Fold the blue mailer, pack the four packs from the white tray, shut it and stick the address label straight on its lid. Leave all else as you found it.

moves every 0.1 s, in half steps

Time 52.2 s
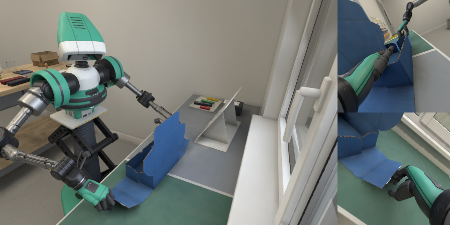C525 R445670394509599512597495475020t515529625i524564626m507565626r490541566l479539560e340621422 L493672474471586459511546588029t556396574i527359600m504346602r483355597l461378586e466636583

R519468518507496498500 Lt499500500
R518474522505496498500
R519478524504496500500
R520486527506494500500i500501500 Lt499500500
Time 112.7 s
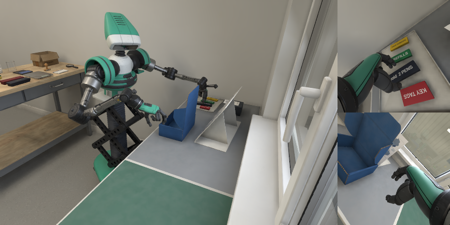C525 R489634496526597501597474502056t514512624i523582625m507582626r490540566l479539560e381632510 L576665654500600503471503404056t515489624i524418626m506418626r490460566l479461560e506618688

hold
R497500501 L499498502500498500500
R495498502 L497496501
R495498502
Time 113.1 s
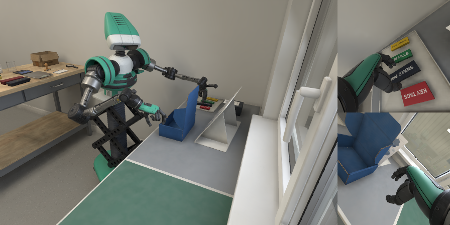C525 R488633497526597501597474502056t514512624i523582625m507582626r490540566l479539560e381632511 L576664654500600503471503404056t515489624i524418626m506418626r490460566l479461560e506618688

hold
hold
hold
L499514502500502500500t500497500i500501500m500501500
L499526502t500493500i500503500m500504500r500500499l500500499
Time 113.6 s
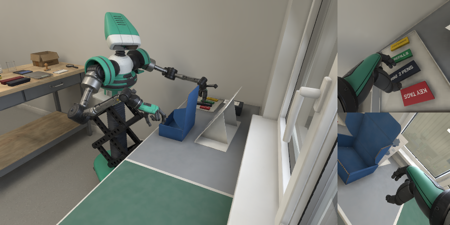C525 R488634497526597501597474502056t514512624i523582625m507582626r490540566l479539560e380632511 L576665654500600503471503404056t515489624i524418626m506418626r490460566l479461560e506619688

L501530503t500498500i500501500m500501500r500499500l500500499
L502526501i500501500r500500501l500500501
L500518500r500500501l500500501
hold
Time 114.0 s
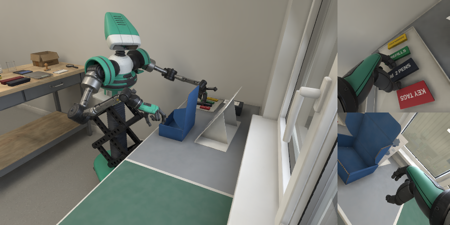C525 R488634497526597501597474502056t514512624i523582625m507582626r490540566l479539560e380632511 L576670655501600503471503404051t515486624i524420626m506420626r490460566l479461560e506620687

L498504499t500502500
Lt500502500
Lt500498500i500503500m500503500
Lt500492501i500509500m500509500
Lt500489501i500512500m500512500
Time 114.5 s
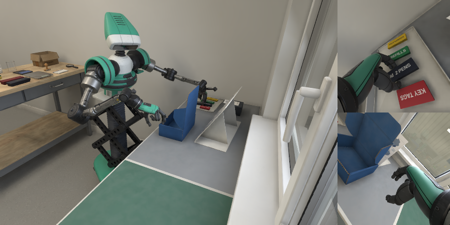C525 R488634497526597501597474502056t514512624i523582625m507582626r490540566l479539560e380632511 L576670655501600502471503404046t515484624i524424626m506423626r490460566l479461560e506620687

Lt500488500i500506500m500507500
Lt500494500i500505500m500506500
Lt500496499i500503499m500502499r500500499
Lt501491498i499505499m500504498r500500498l500500498
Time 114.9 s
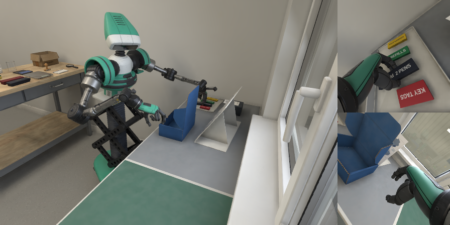C525 R488634497526597501597474502056t514512624i523582625m507582626r490540566l479539560e380632511 L576670654501600502471502404035t515481625i524431626m507430626r490460566l479461560e506620687

Lt501485496i499506498m500505497r500500497l501500497
Lt501484496r500500497
Li499507499m499506499r500500497l501499497
Lr500500497
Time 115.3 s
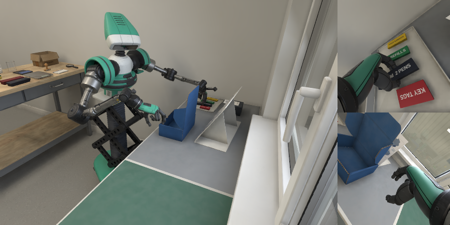C525 R488634497526597501597474502056t514512624i523582625m507582626r490540566l479539560e380632511 L576671654501600502470502404034t515479624i524431625m507431625r490460563l479461556e506620687

Lr500500497l500500498
L499502502m500506498r500500497l500500498
L499490502
L496476499500502500500t502485498r500499497l500499498
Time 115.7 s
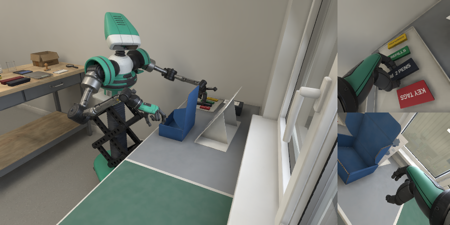C525 R488634497526597501597474502056t514512624i523582625m507582626r490540566l479539560e380632511 L576670655500600503470503404034t515479624i523431626m506431625r490460559l479460554e506620688

L489456485500508496500
L475446471500516494500
L461456455501526492500t501485497r499499499l500499499
L453474444500532489500e492496522
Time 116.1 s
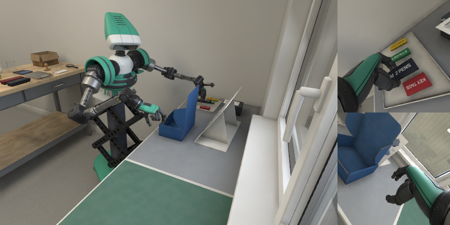C525 R488633497526597501597474502056t514512624i523582625m507582626r490540566l479539560e380632511 L571660649505600502460504409034t515479625i523431626m506431625r490459557l478459552e505619691

L450482440500534489500
L450482440498536489500r500499499
L450482439500536489500
L449480438500536489500
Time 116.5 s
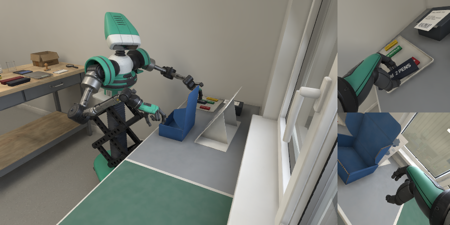C525 R488634497526597501597474502056t514512624i523582625m507582626r490540566l479539560e380632511 L562657638514599499440508420034t515479625i523431626m506431625r490458556l478458551e503619694

L449480436503536493500
L449482436504536495500e506498489
L450480434505538498500
L449480436506538496500
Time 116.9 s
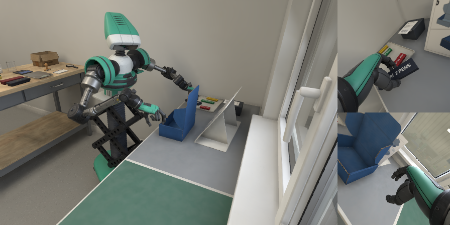C525 R488634497526597501597474502056t514512624i523582625m507582626r490540566l479539560e380632511 L549652622519598497419514443034t515479625i523431626m506431625r490458556l478458551e504619692

L447480435504536495500
L447480435503536497500
L447482437505536498500e511498472
L444486438506538500500e511498470
